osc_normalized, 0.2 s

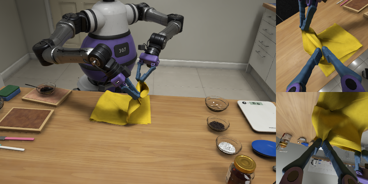R 670 -314 880, 43 46 -77, -73 68 0, 2. L 577 -210 880, 26 -75 -61, -95 -32 0, 1. Camera 1231 -802 1356, -64 56 -53, 65 76 2

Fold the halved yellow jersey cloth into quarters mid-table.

[-0.105, -0.066, 0.105, -0.017, 0.025, 0.013, 1.00, -0.111, -0.070, 0.104, -0.047, -0.016, -0.012, 1.00]
